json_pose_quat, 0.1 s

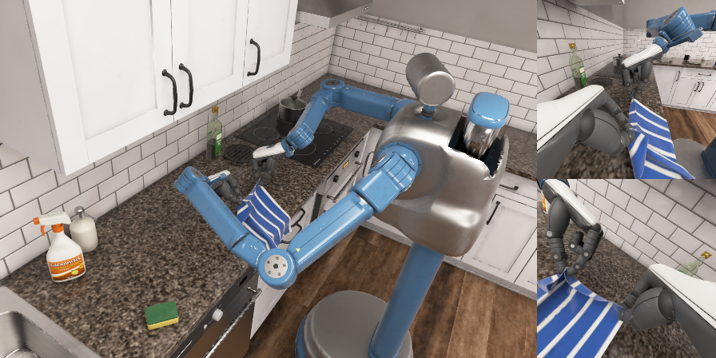R 604 151 1040, 2 15 -99, 98 18 5, 0, tips 21 57 177, 24 74 179, 9 64 89, -14 61 80, -31 59 72. L 595 324 1044, -50 -36 -79, -46 88 -10, 0, tips 22 -57 175, 23 -76 177, 9 -64 89, -15 -61 80, -31 -59 73. Camera -61 1424 2037, 36 -74 -56, -86 -50 11
{"right": {"position": [0.604, 0.151, 1.040], "rotation": [0.039, -0.638, -0.767, -0.063], "gripper": 0.000, "thumb": [0.021, 0.057, 0.177], "index": [0.024, 0.074, 0.179], "middle": [0.009, 0.064, 0.089], "ring": [-0.014, 0.061, 0.080], "little": [-0.031, 0.059, 0.072]}, "left": {"position": [0.595, 0.324, 1.044], "rotation": [0.301, 0.210, -0.922, 0.124], "gripper": 0.000, "thumb": [0.022, -0.057, 0.175], "index": [0.023, -0.076, 0.177], "middle": [0.009, -0.064, 0.089], "ring": [-0.015, -0.061, 0.080], "little": [-0.031, -0.059, 0.073]}}

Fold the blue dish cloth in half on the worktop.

{"right": {"position": [0.646, 0.145, 1.020], "rotation": [0.038, -0.640, -0.765, -0.067], "thumb": [0.026, 0.098, 0.158], "index": [0.032, 0.033, 0.157], "ring": [-0.015, 0.060, 0.080], "little": [-0.030, 0.059, 0.073]}, "left": {"position": [0.640, 0.318, 1.027], "rotation": [0.300, 0.210, -0.923, 0.121], "thumb": [0.026, -0.091, 0.160], "index": [0.030, -0.041, 0.159], "ring": [-0.014, -0.061, 0.079]}}
